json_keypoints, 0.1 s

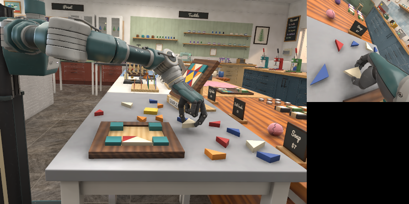R 663 -267 38, 0 0 -100, 88 -48 0, 30, tips 15 24 124, 24 70 125, 6 69 125, -10 40 61, -21 39 55. Base. Camera 472 -978 261, 8 97 -22, 100 -7 5
{"arm": {"points": [662.7, -267.2, 157.5, 640.5, -255.1, 37.5, 684.8, -279.3, 37.5], "thumb": [15.4, 23.9, 123.7], "index": [23.5, 69.8, 124.9], "middle": [6.4, 68.9, 124.8], "ring": [-9.7, 39.8, 61.2], "little": [-20.8, 39.4, 55.4]}, "base": [0.0, 0.0, 0.000]}

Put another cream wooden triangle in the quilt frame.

{"arm": {"points": [638.0, -271.8, 179.7, 624.0, -260.7, 59.8, 651.7, -282.8, 59.7], "thumb": [15.4, 33.2, 121.7], "index": [22.8, 64.9, 123.9], "middle": [6.6, 64.2, 123.6], "ring": [-9.7, 39.8, 58.2], "little": [-20.8, 39.4, 54.3]}, "base": [0.1, 0.1, 0.000]}
